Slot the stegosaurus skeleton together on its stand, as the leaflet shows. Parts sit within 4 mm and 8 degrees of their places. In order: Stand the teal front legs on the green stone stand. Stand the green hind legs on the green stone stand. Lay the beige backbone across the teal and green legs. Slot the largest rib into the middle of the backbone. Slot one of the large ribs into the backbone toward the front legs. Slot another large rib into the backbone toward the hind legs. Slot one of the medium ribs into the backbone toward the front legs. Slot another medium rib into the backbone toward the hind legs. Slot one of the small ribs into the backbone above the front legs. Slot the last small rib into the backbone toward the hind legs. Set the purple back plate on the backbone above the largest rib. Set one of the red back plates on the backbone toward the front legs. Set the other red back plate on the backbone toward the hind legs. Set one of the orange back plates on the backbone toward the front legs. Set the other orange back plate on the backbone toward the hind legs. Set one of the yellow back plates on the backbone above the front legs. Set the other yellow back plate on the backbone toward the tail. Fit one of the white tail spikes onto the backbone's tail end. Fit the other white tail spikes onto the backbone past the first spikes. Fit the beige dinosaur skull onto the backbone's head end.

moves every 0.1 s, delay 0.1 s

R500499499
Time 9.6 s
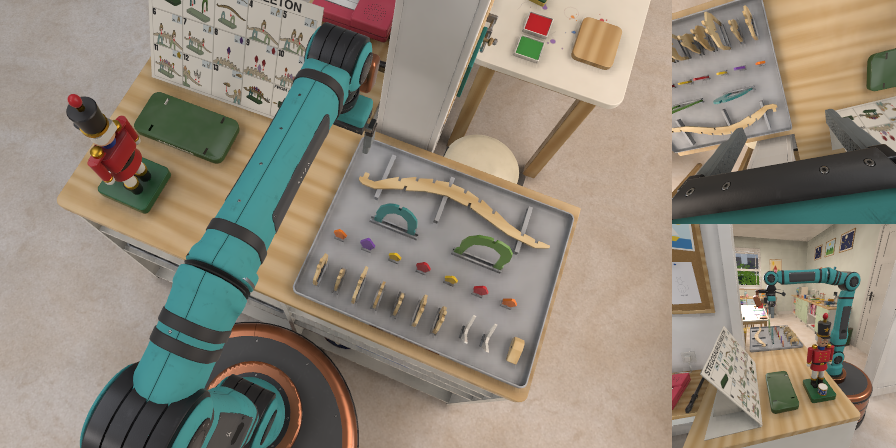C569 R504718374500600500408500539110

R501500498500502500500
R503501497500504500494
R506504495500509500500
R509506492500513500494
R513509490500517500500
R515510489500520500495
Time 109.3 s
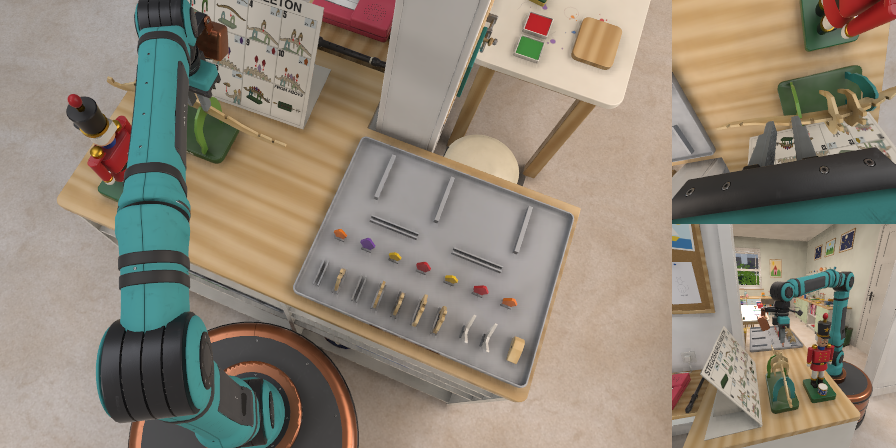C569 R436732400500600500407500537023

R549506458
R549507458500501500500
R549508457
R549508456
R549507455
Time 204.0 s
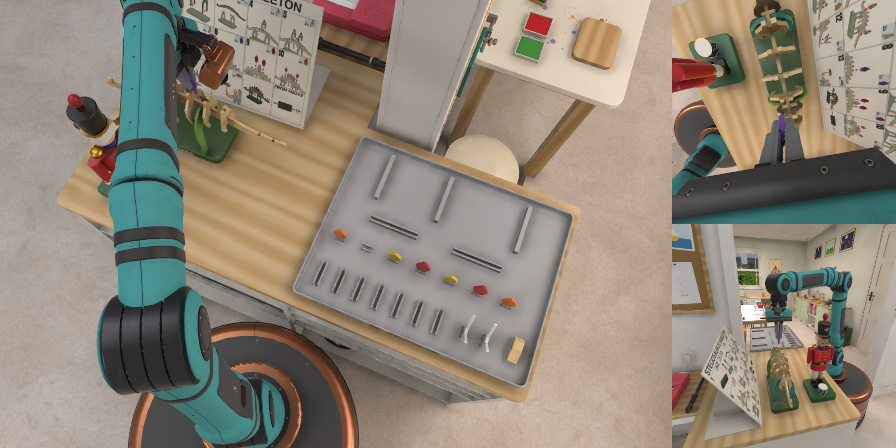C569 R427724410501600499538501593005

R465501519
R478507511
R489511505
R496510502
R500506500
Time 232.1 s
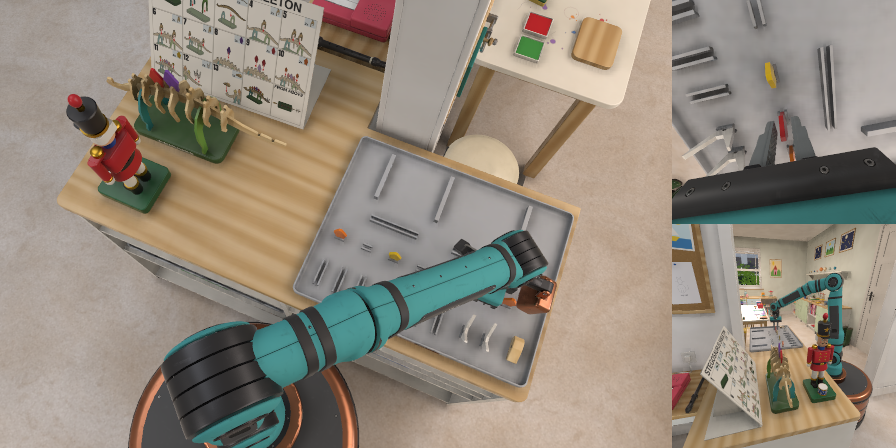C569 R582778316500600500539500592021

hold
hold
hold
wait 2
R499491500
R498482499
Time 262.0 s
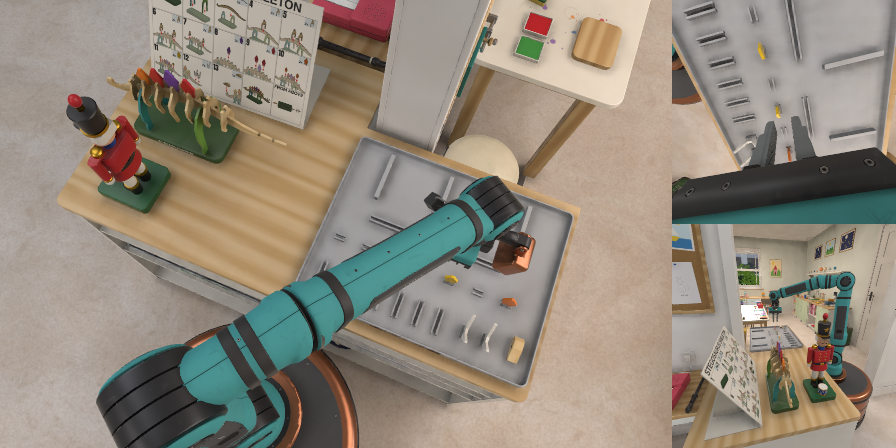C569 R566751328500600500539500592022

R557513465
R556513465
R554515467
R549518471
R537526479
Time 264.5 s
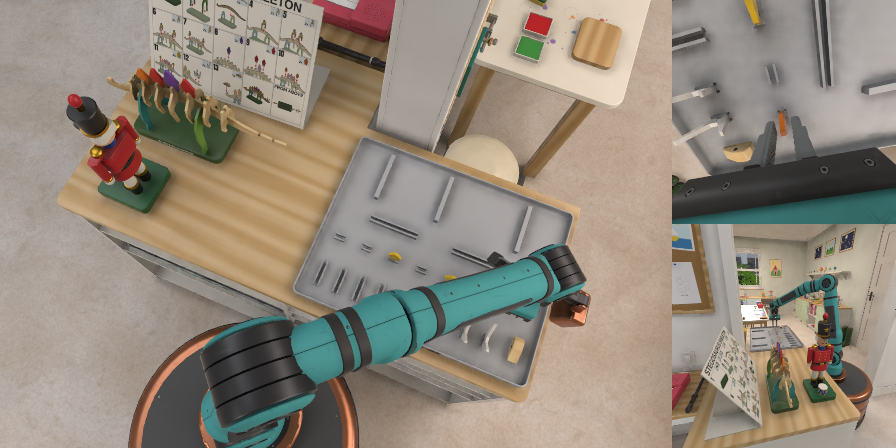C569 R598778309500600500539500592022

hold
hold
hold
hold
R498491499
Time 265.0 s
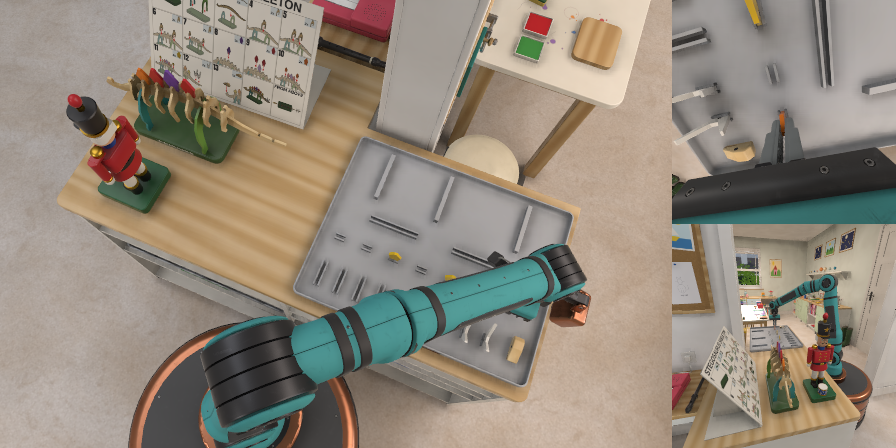C569 R598778309500600500539500592005

R498482499
R497470499
R495462501
R487460507
R476462513
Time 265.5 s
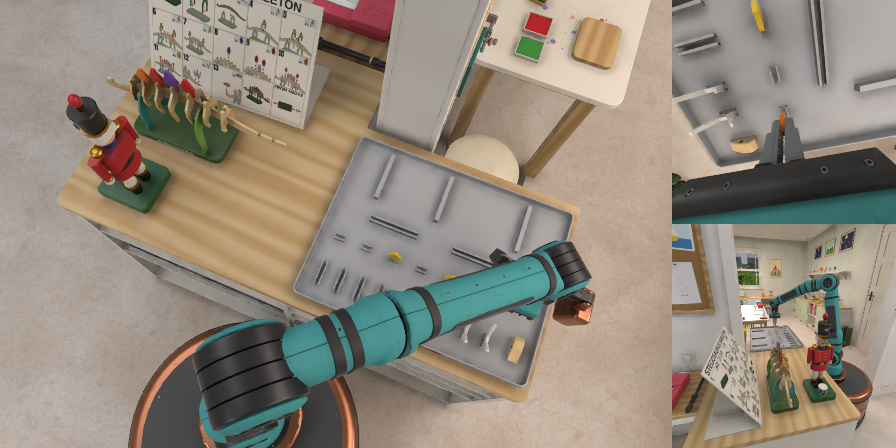C569 R597771309500600500539500592005

R463470521
R453476527
R447482531
R444485532
R443485533
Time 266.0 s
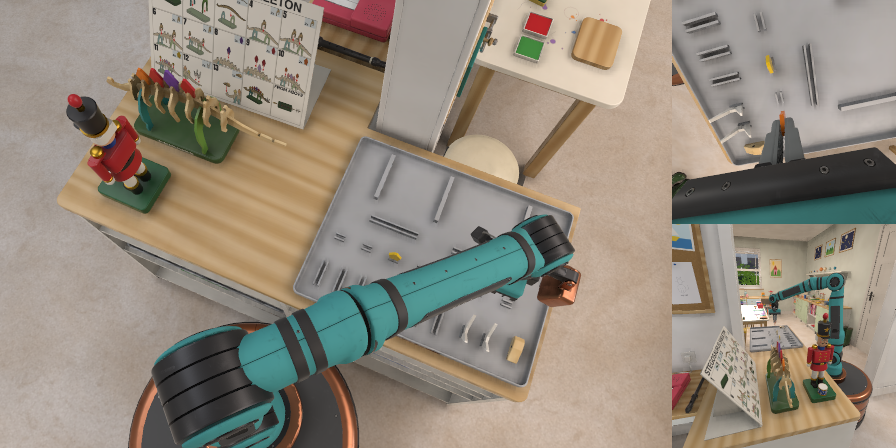C569 R584760317501600500539500592005

R442485533
R443485534
R444485534
R444486534
R444485534
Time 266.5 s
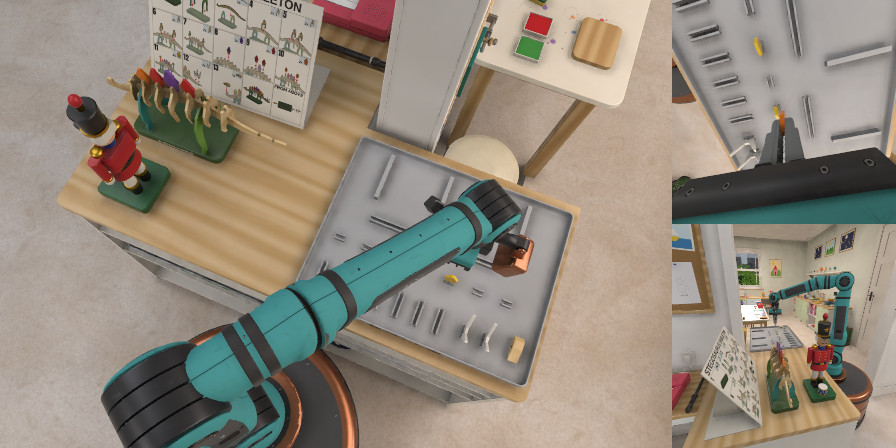C569 R563754330501600500539500592005

R443484533
R442483532
R443483532
R444484532
R444485532
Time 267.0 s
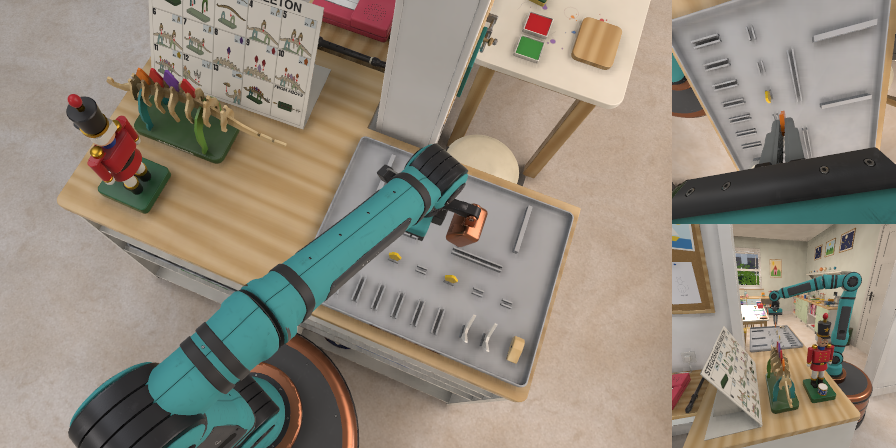C569 R541749343501600500539500592005

R444485531
R444486532500499501500
R445486532
R445486533
R445486533
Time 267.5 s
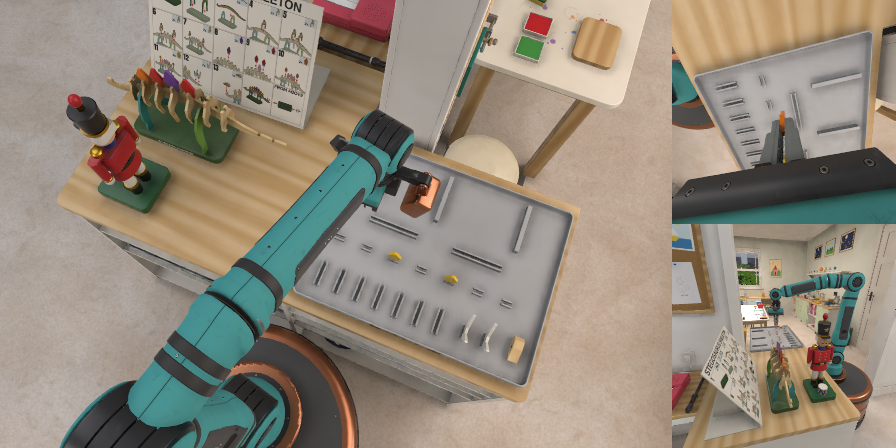C569 R520743355501600499538500592005

R444485533
R445485532
R445485533
R445485534
R444485534
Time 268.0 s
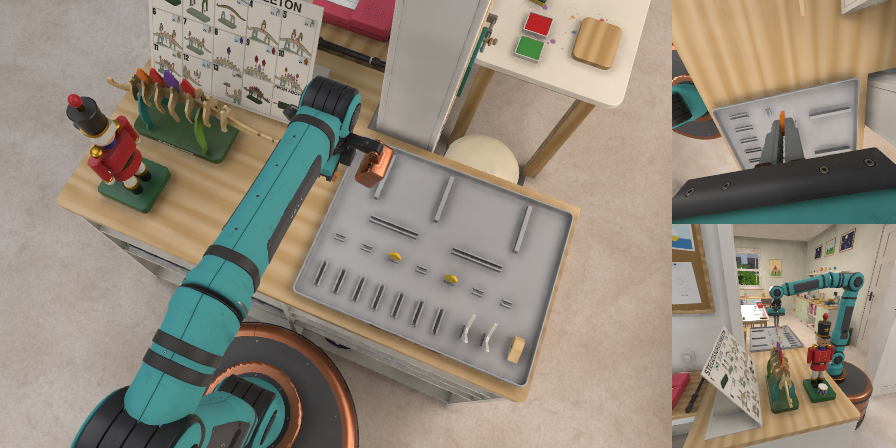C569 R499738367501600499538500593005

R444485533
R444485534
R444485534
R444485534
R445485533
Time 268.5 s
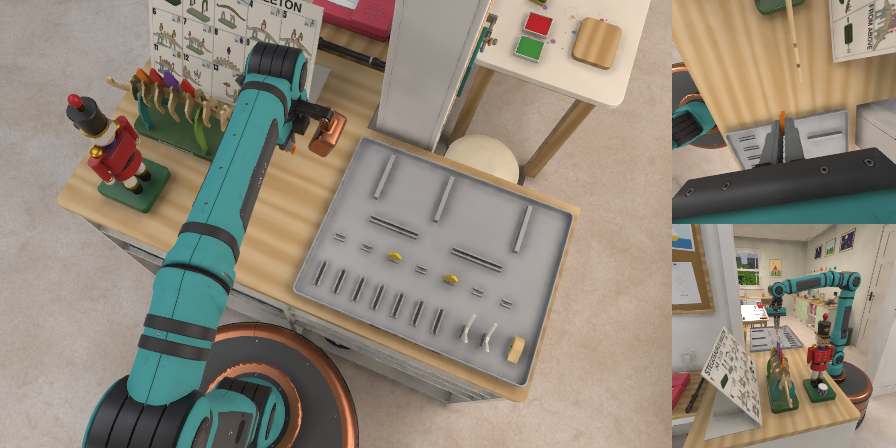C569 R478733380501600499538500593005

R445486534
R446488535
R446491535
R447493536
R447494537
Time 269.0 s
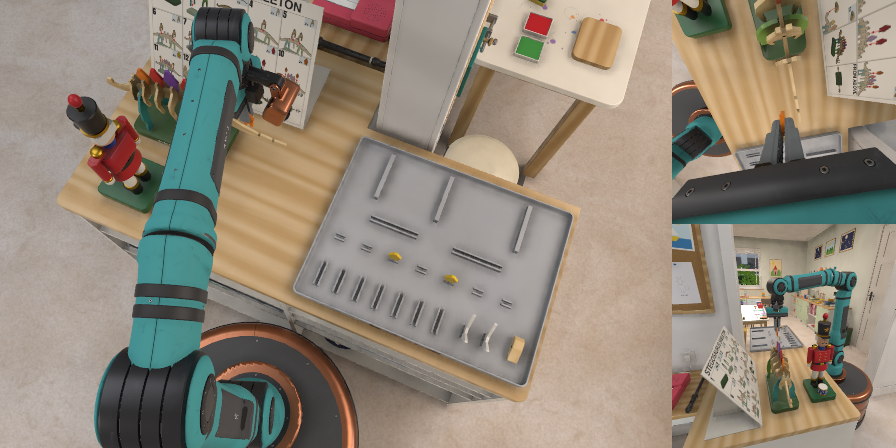C569 R457728393501600499538500593005

R449494536
R455496532
R463499526
R475505517
R486509509
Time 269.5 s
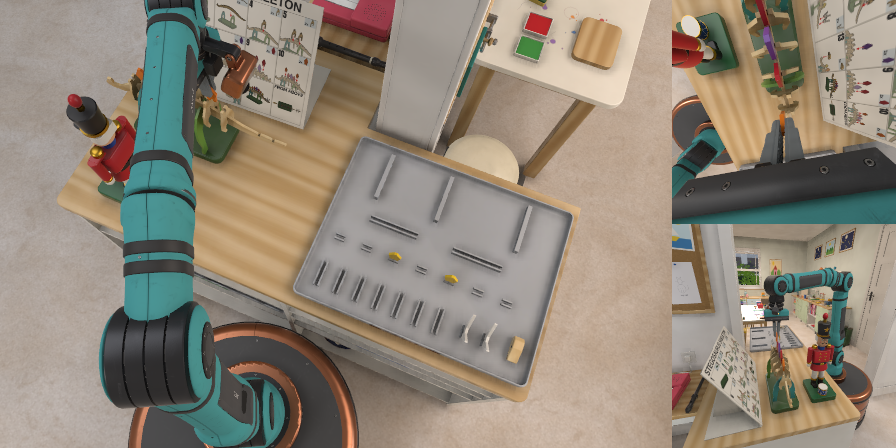C569 R438726406501600499538501593005

R494509504
hold
hold
hold
hold
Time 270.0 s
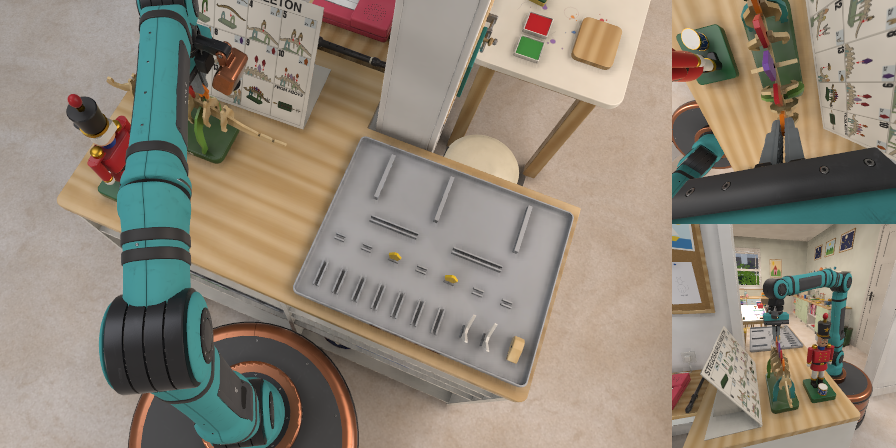C569 R434729409500600499538500593005

hold
hold
R501499498
R502499497
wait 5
R501499500
R501501500
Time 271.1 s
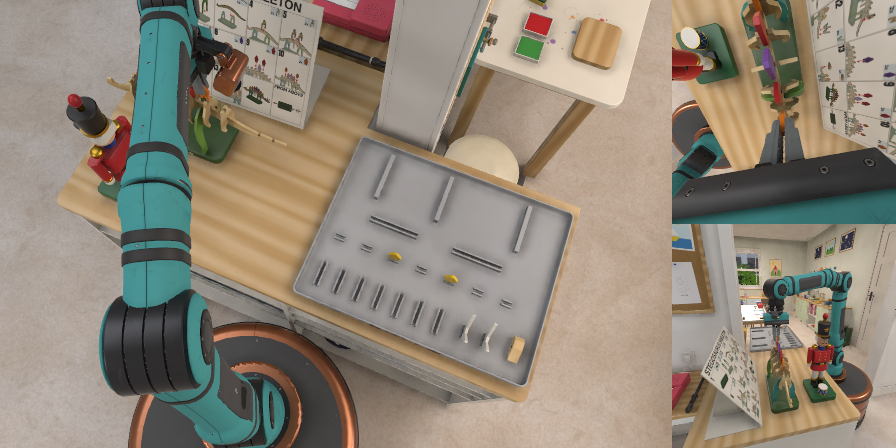C569 R435729409500600499538500593005

R501502501
R500503500
R500504500
R500504499
R501504499
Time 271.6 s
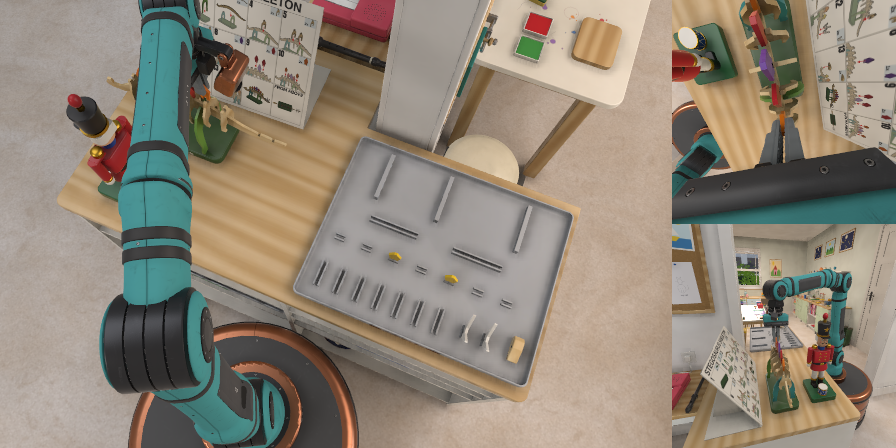C569 R435731409500600499538501593005

R501504499
R501504499
R501504499
R500504499
R500504499
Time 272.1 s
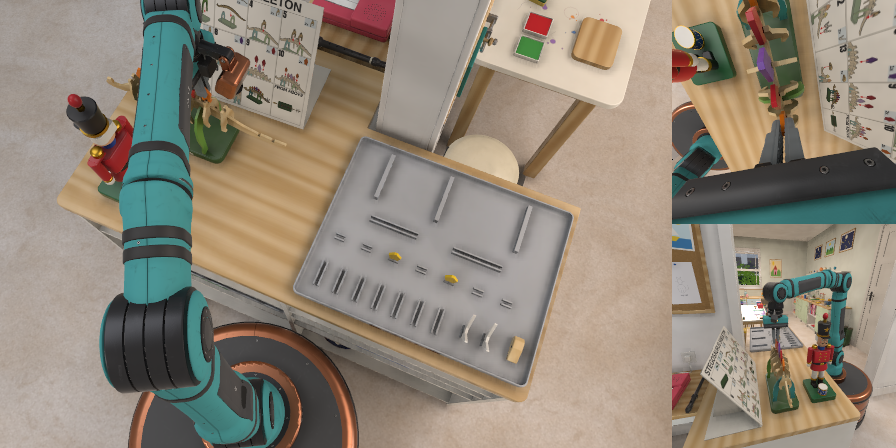C569 R435733409500600499538500593005

R500504499
R501504499
hold
R501502499
R500502499
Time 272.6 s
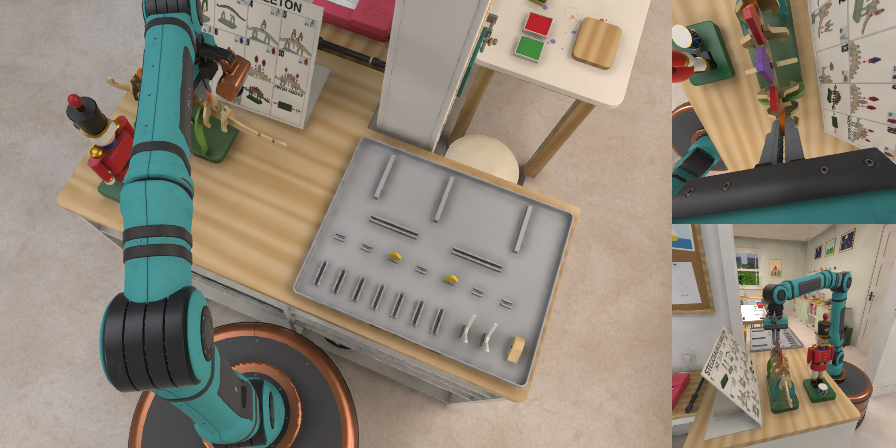C569 R435735409500600499538501593005

R500501499
hold
hold
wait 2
R501500498
hold
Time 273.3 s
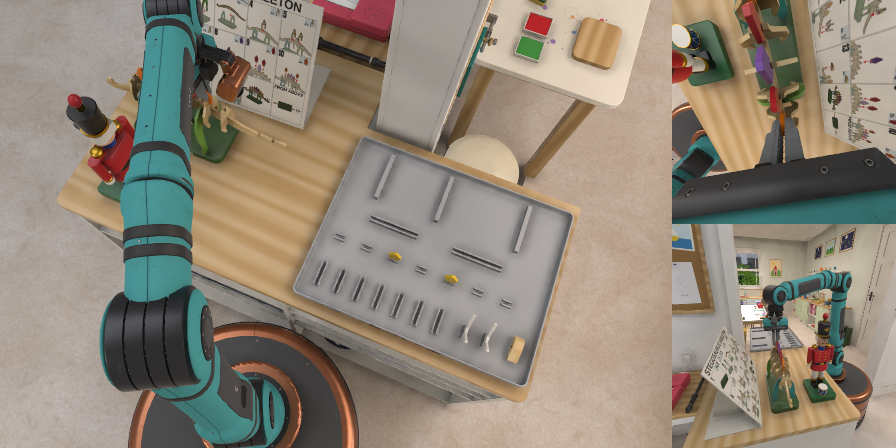C569 R435736409500600499538501593005

R500500498501500500514
R500499498501500500513
hold
R500498499500500500500
hold
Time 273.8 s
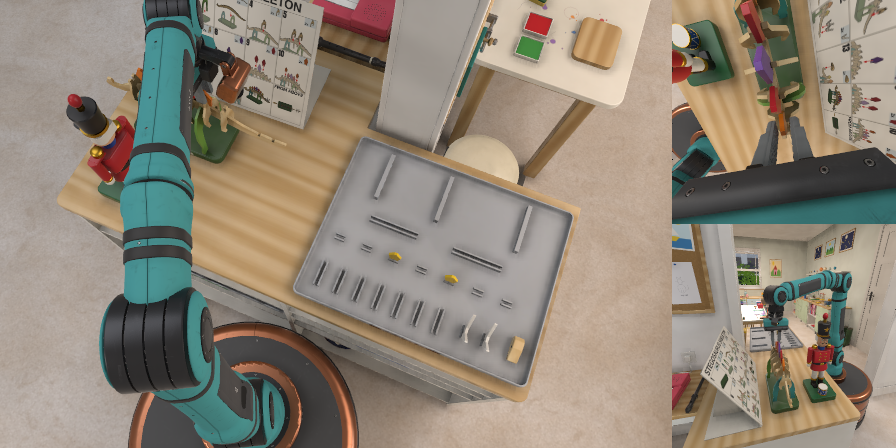C569 R435736409500600500538500593018

hold
hold
R501491499
R502484499
R506477495
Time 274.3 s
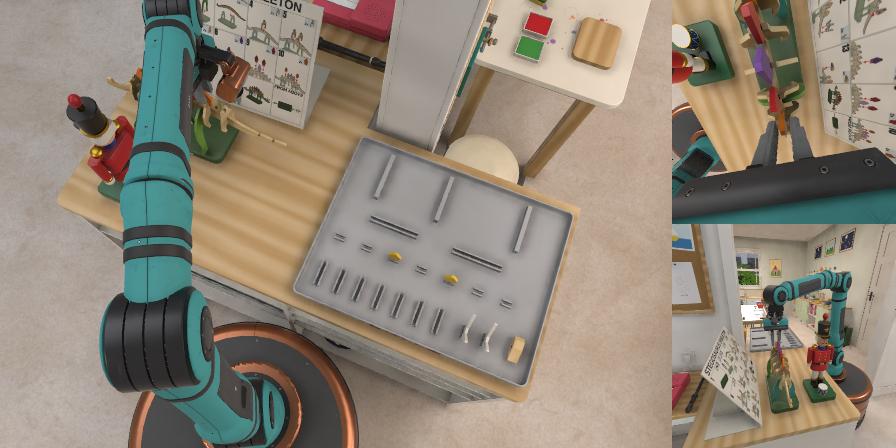C569 R435735409500600500538500593018

R513477489500500500505
R526483479
R539491471
R547498464
R551501461
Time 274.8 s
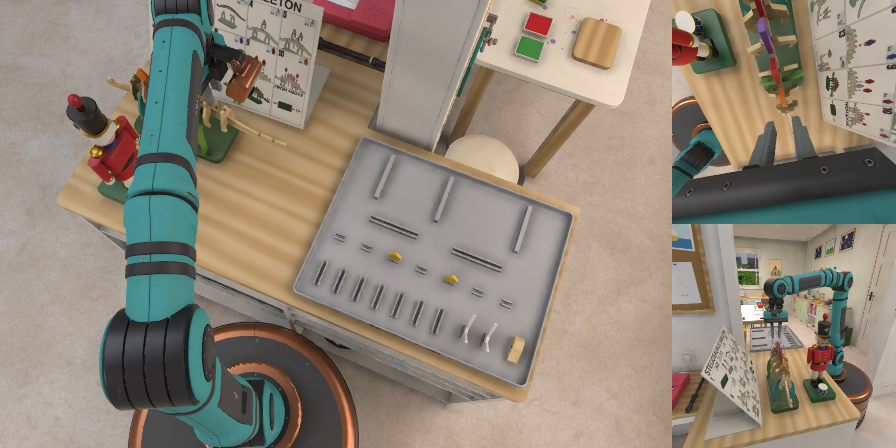C569 R443729404500600500538500593023

R551506462
R551509464500500499503
R550514463
R549516462500500499496
R548516460
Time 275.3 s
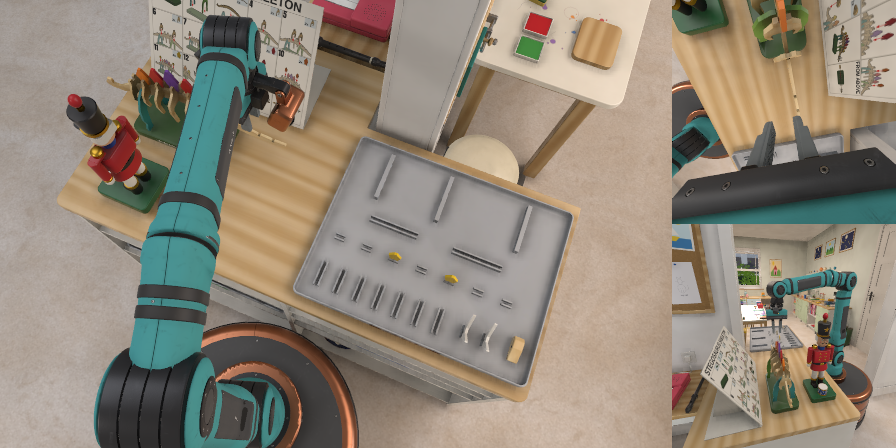C569 R462732390500600500538500593026

R547515461
R548515461
R548516461
R548517462
R548517462
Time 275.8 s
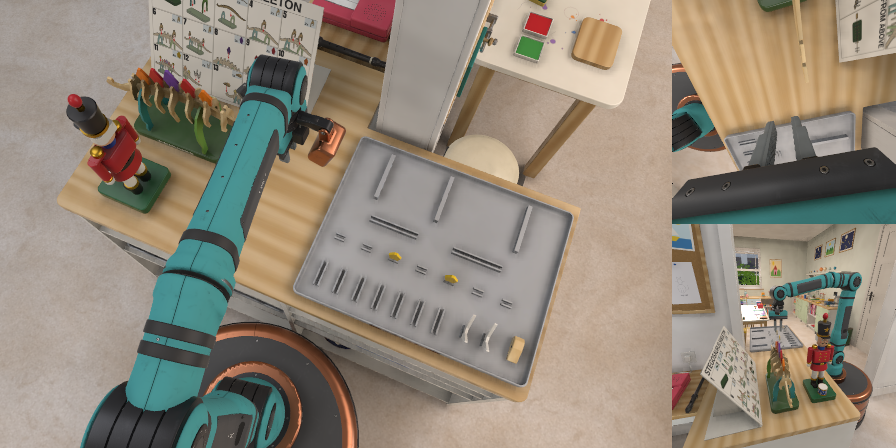C569 R481739375500600500538500593022

R549518462
R550517461
R550517462
R550517463
R550516463
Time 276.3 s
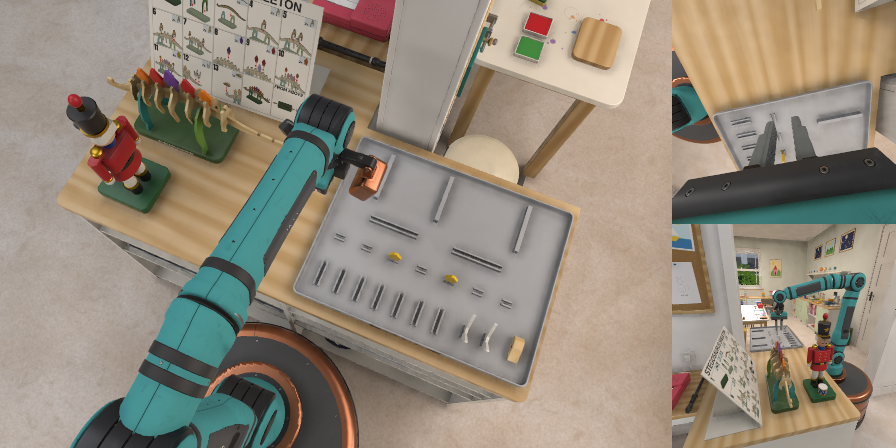C569 R500746361500600500538500593022

R550516462
R550516462500501499500
R549517462
R549518462
R549518463
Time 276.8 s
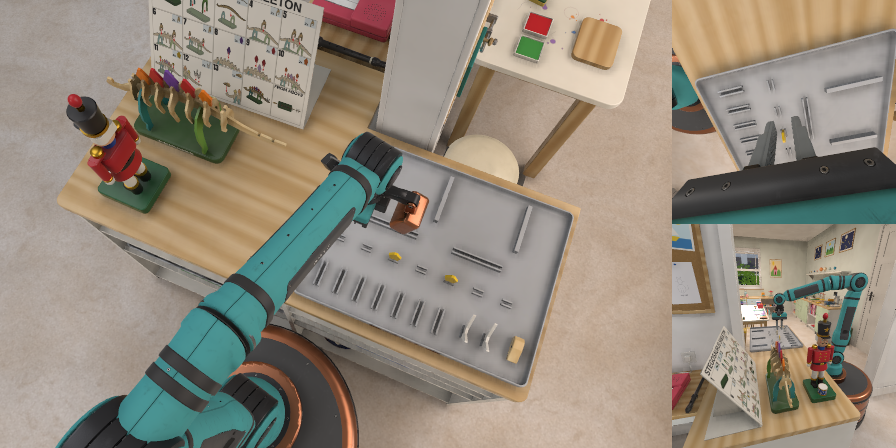C569 R519753347500600500538500592022

R546519465
R542522469
R530529478
R519535486
R509538494
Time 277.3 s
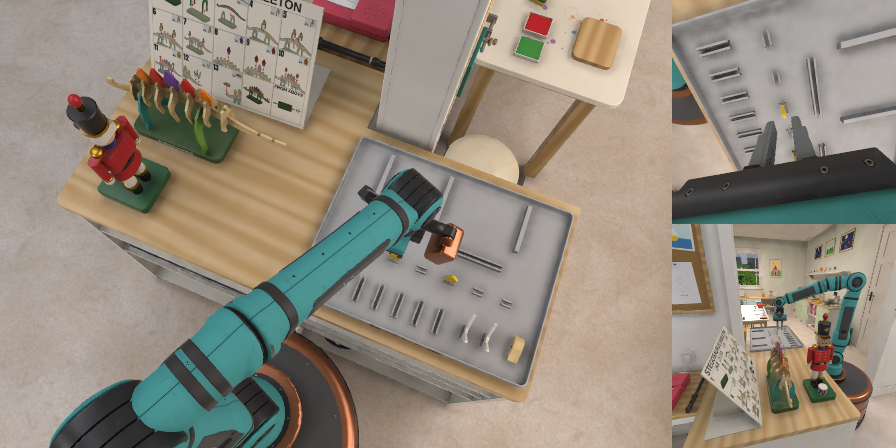C569 R535762336500600501539500592022

R504537497
R501531499
R500525499
R499518499
R499513499
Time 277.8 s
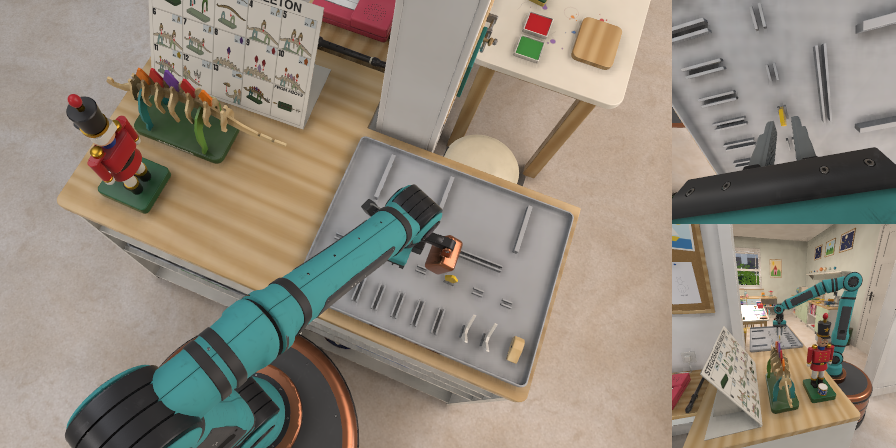C569 R537775335500600500539500592022

R499507499
hold
hold
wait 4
R498499500
hold
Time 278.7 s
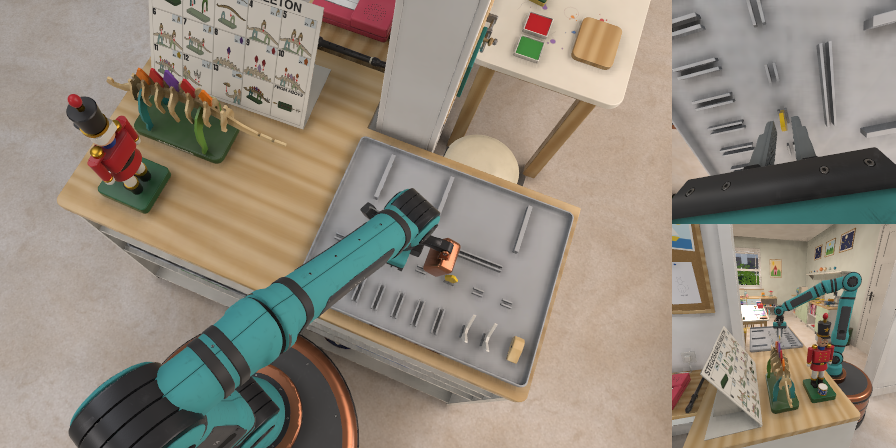C569 R537778335500600500539500592022

hold
hold
hold
R499499500500500500478
hold
hold
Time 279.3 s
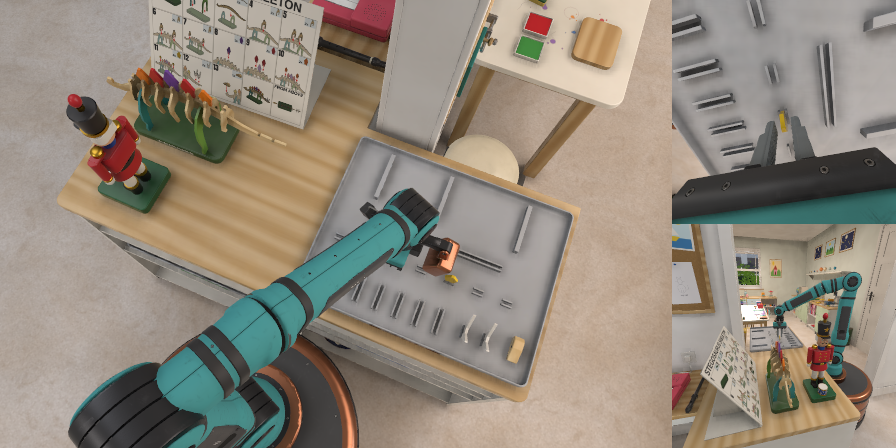C569 R537778335500600500539500592010

hold
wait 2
R500491499
R500482500
R498470501
R494462503
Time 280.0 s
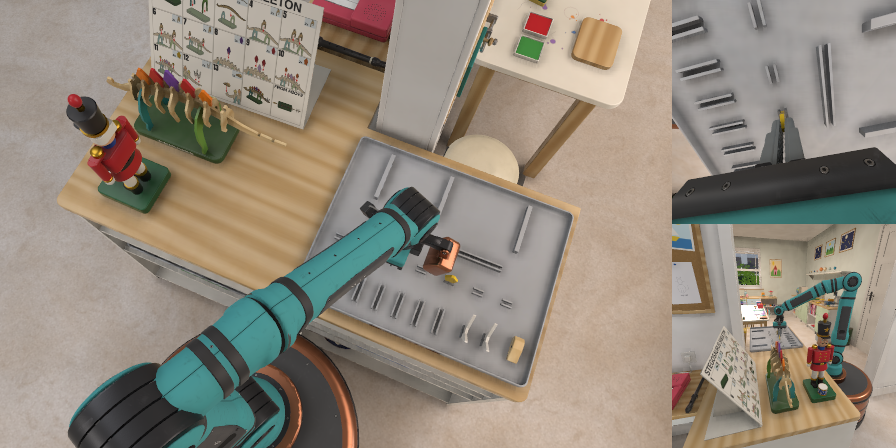C569 R537776335500600500539500592005

R483460510
R472461518
R462463527
R456465531
R454467533
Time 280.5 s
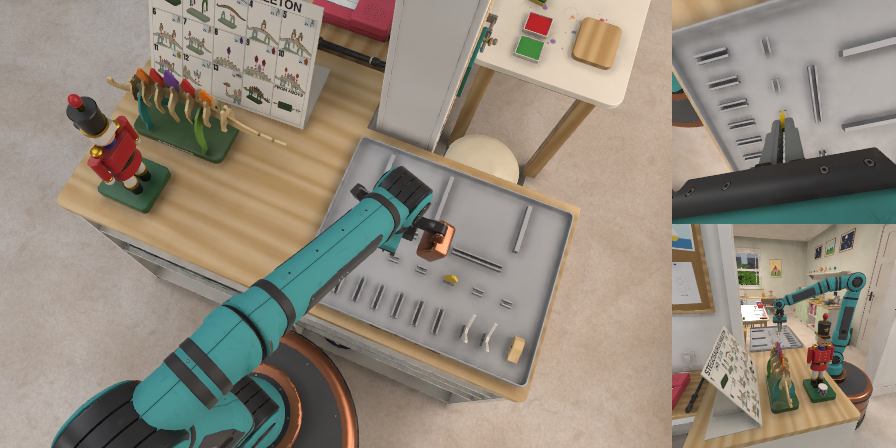C569 R530762340501600500539500592005

R453468533
R451468534
R449468535
R449468536
R450469536
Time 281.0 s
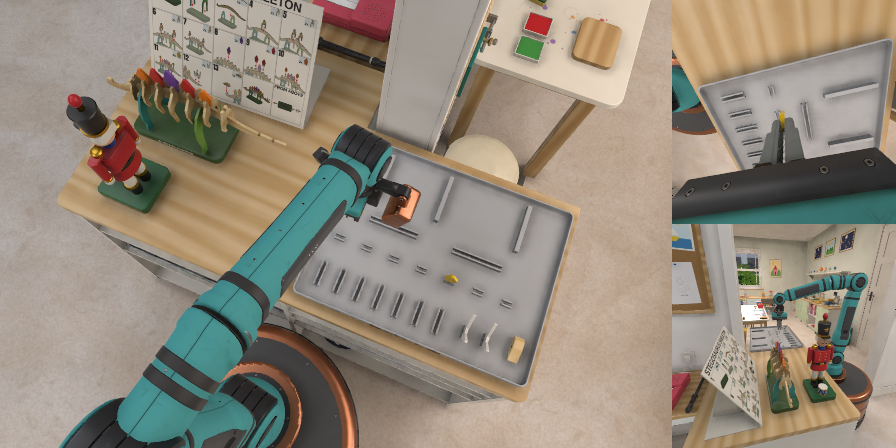C569 R512750352501600500539500592005

R451469536501499501500
R451470536
R451468536
R450467537
R450467536
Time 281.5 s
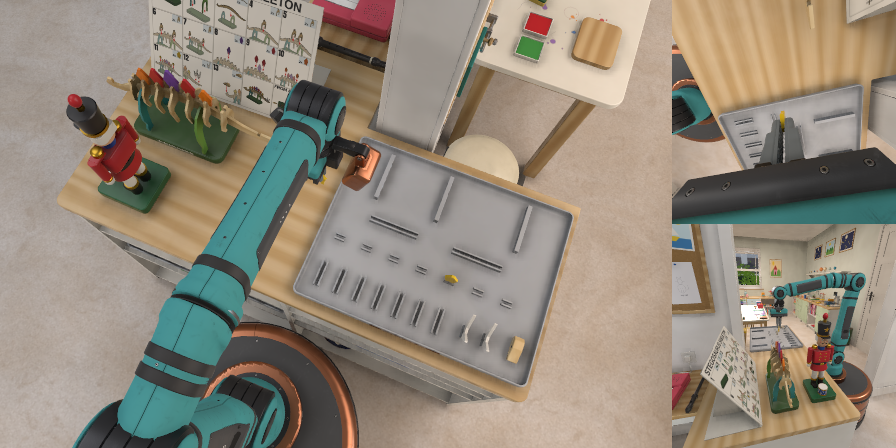C569 R493738366501600500538500592005

R450468536
R451469535
R451469535
R451469535
R451469536
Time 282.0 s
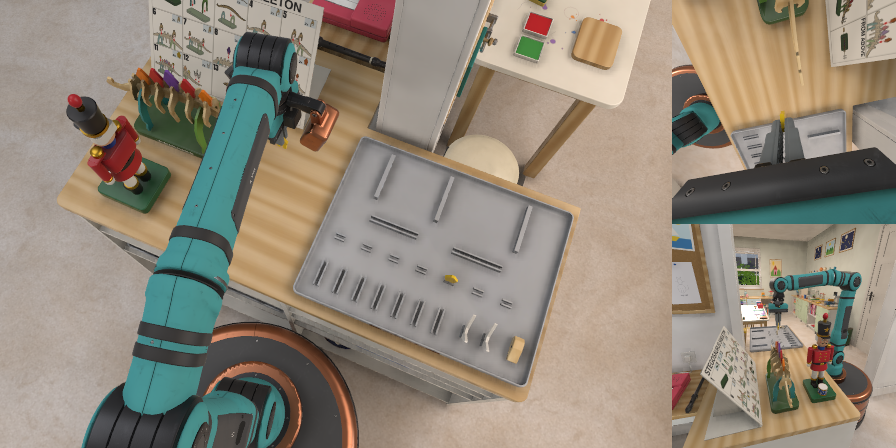C569 R475726380501600500538499593005

R449473536
R447479535
R444485533
R441491531
R440494529
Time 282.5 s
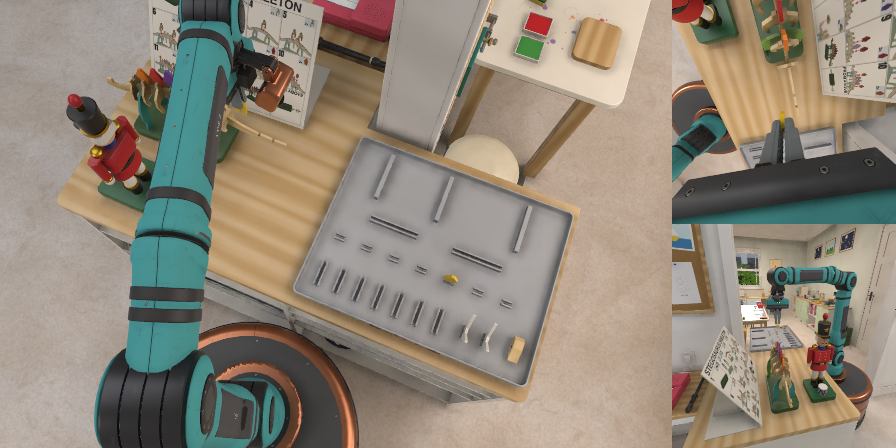C569 R455716394501600500538500593005

R439497529
R440498530
R440499531
R441498532
R441497532
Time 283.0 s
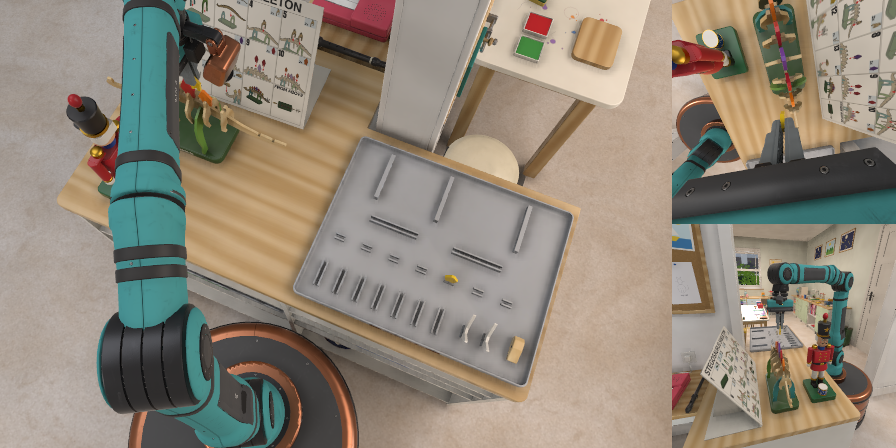C569 R432715405501600500538499593005

R441497532
R440497532
R440497531
R442498530
R447503528
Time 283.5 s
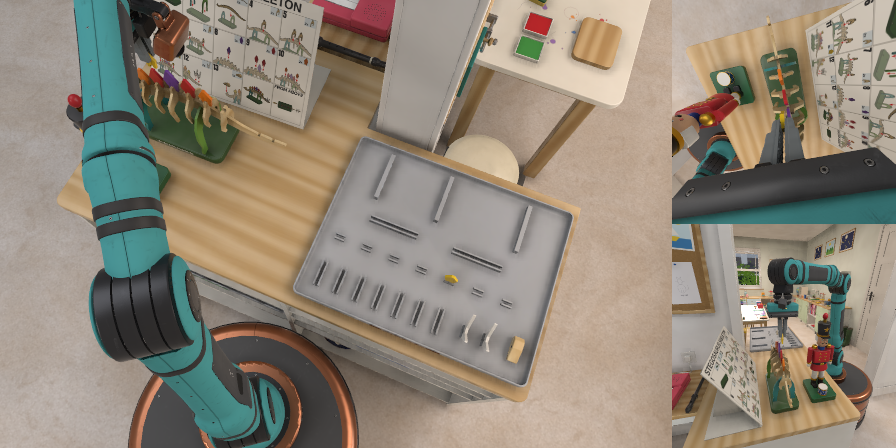C569 R409714418501600500538499593005

R454511525
R466525518
R479538511
R489544504
R496544500
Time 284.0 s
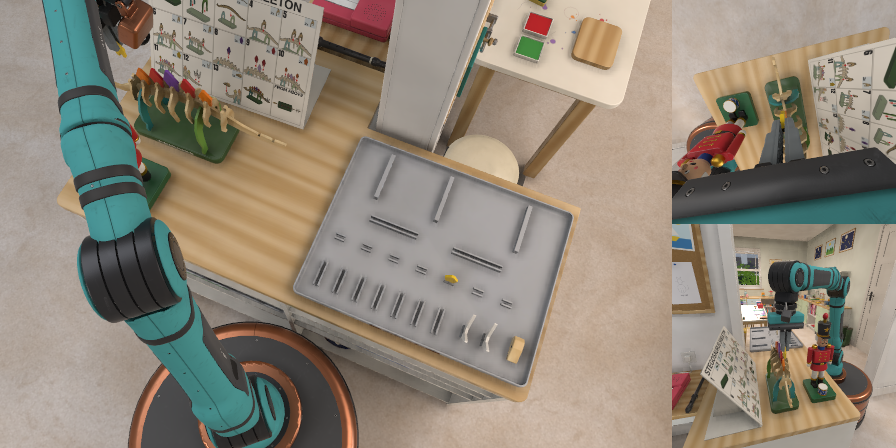C569 R392720427501600500538500593005

R498537499
R500528498
R500517498
hold
hold
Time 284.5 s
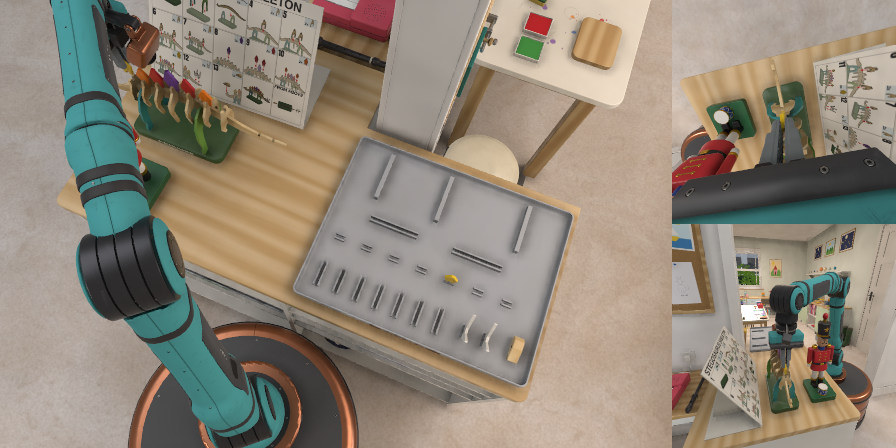C569 R390735428500600500538500593005

hold
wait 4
R502498498
hold
hold
hold
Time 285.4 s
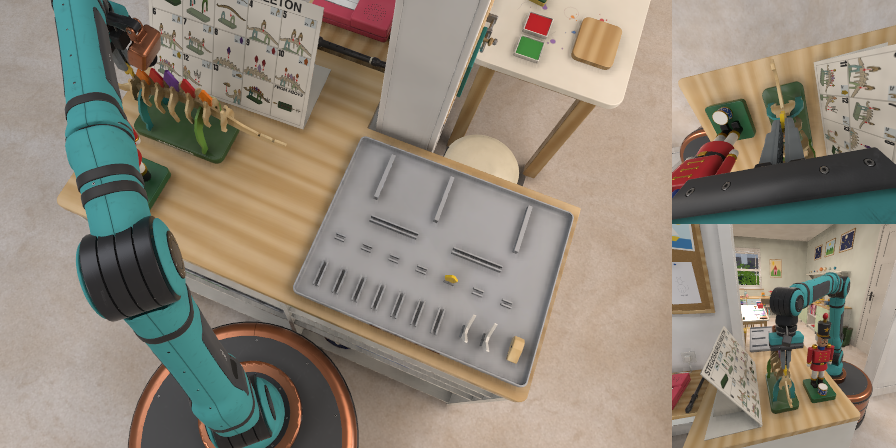C569 R391736427500600500538500593005

hold
R500499499
R501500498
R501501498
R501502498
R501503498
R501504498
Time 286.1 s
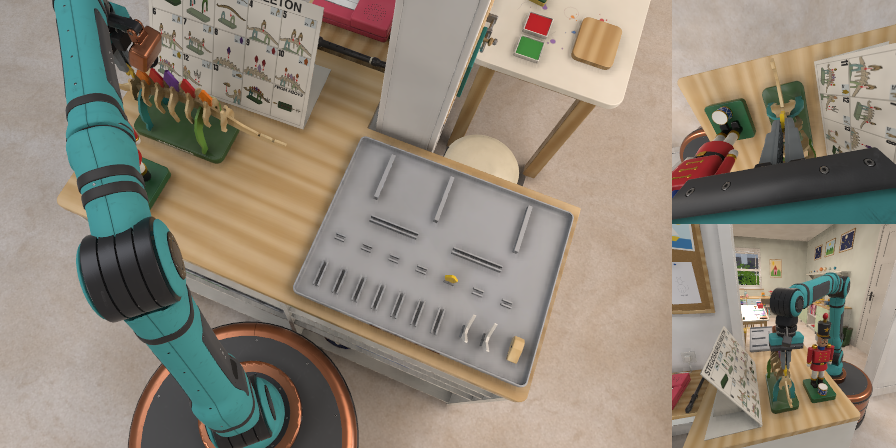C569 R391736427500600500538500593005

R501504499
R500504499
R500503499
R500503498
R500503498
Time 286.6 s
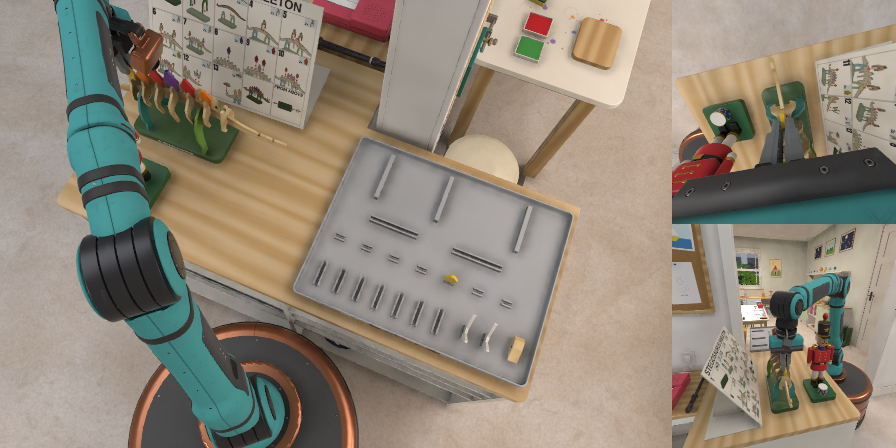C569 R391738427500600500538500593005

R500503499
R500503499
R500504499
R500503499
R500503499
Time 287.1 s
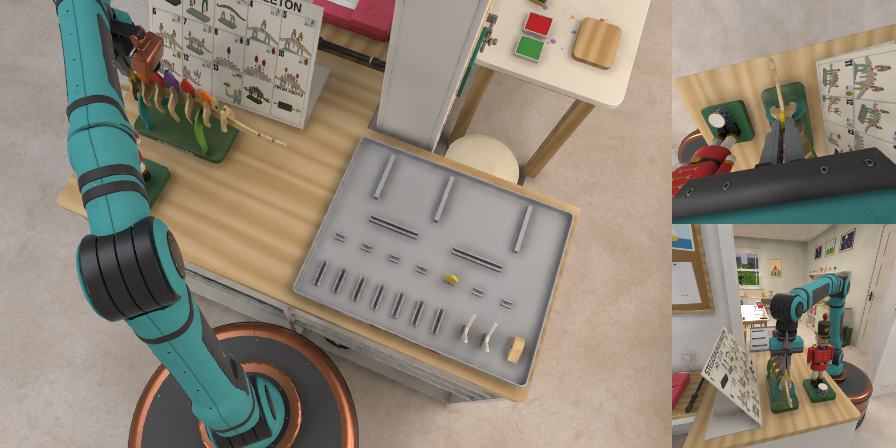C569 R391740427500600500538500593005

R501502499
R501502499
hold
hold
hold
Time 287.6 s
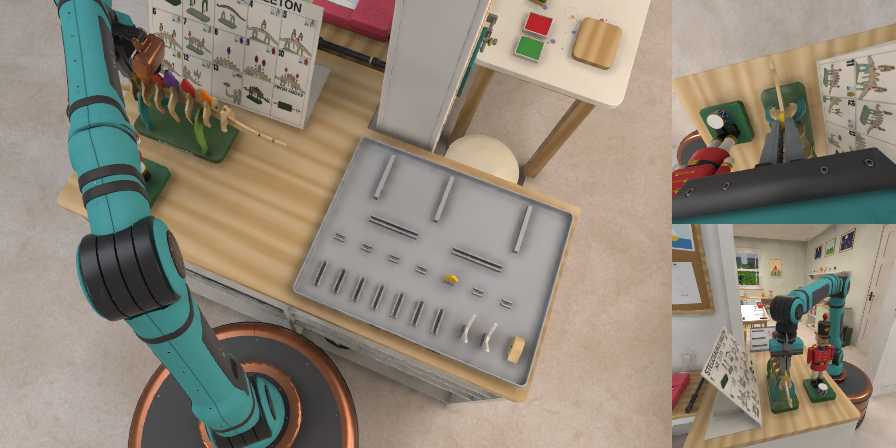C569 R391742427500600500538500593005

R501499499500500500515
R501499499500500500513
R501498499
hold
hold
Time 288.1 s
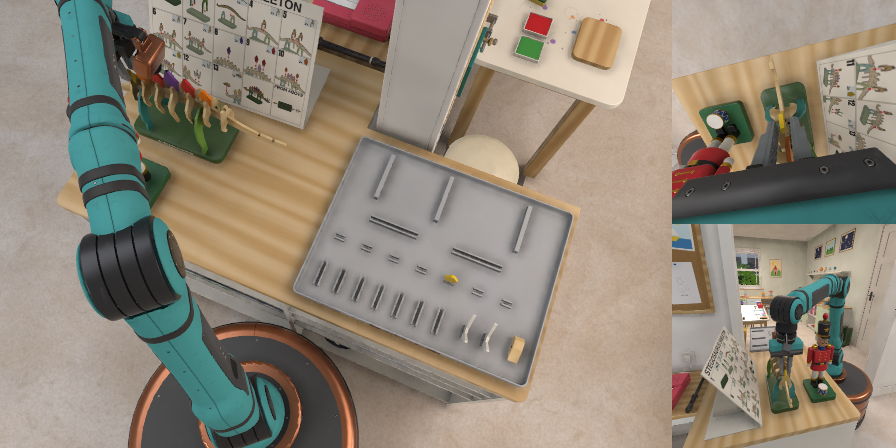C569 R391742427500600500538500593018

hold
hold
R501491498
R501482498
R501469498
R501459498
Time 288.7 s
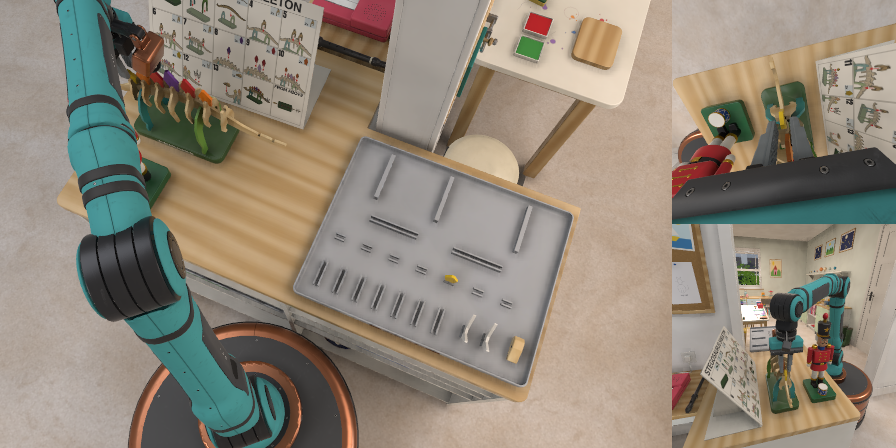C569 R391739427500600500538500593018

R505454496
R513454492
R527464484
R541476478500500500505
R551487472
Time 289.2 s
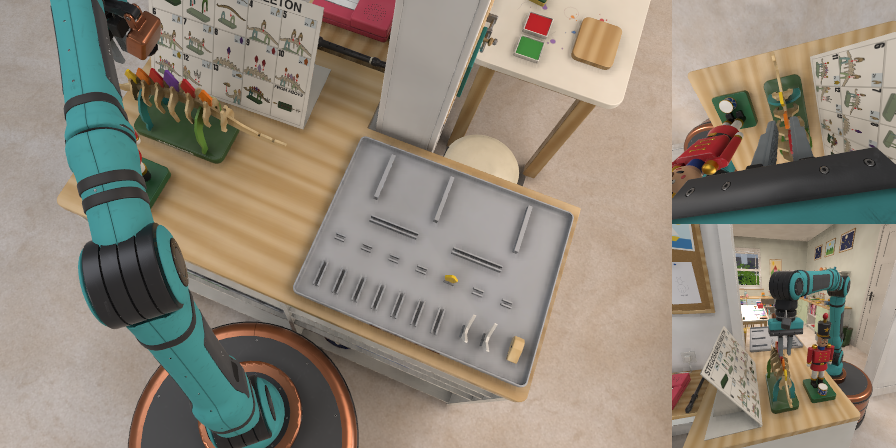C569 R396724425500600500538500593018

R557493469
R559497468500500500497
R559498468
R559499467
R558500467
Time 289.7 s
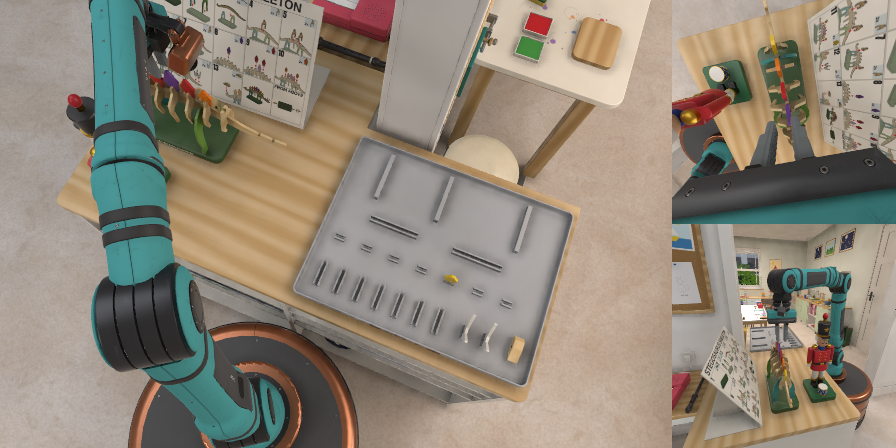C569 R417722414500600500538500593020

R559500467
R560501467
R560502466
R559505466500500499505
R558508465
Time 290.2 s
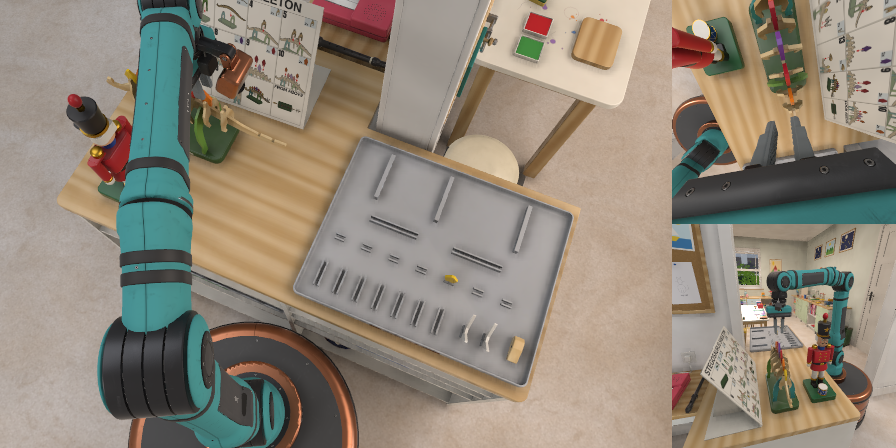C569 R440723402500600500538500593020

R557510465500500499497
R556513464
R555514464
R555515464
R556514464
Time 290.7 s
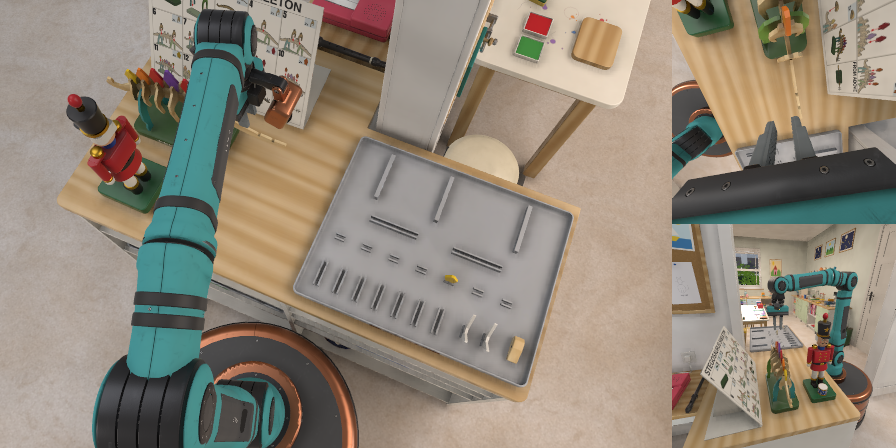C569 R462727389500600500538500593022

R556514464
R556514463
R556515463
R555515463
R555516463
